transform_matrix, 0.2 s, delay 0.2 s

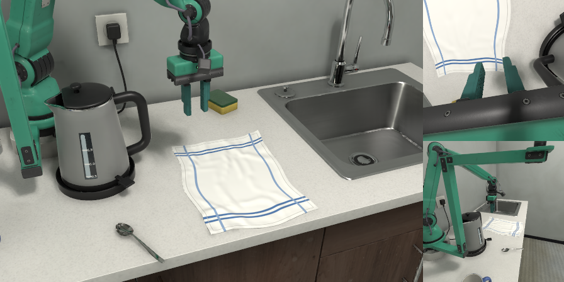R 333 -257 173, 0 0 -100, -99 -13 0, 30. Camera 62 -1109 653, 29 79 -54, 94 -34 0
matrix: 0.127 -0.992 -0.003 0.333 -0.992 -0.127 0.002 -0.257 -0.003 0.003 -1.000 0.173; gripper: 0.030

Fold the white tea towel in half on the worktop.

matrix: -0.528 -0.849 -0.002 0.324 -0.849 0.528 0.004 -0.307 -0.002 0.004 -1.000 0.156
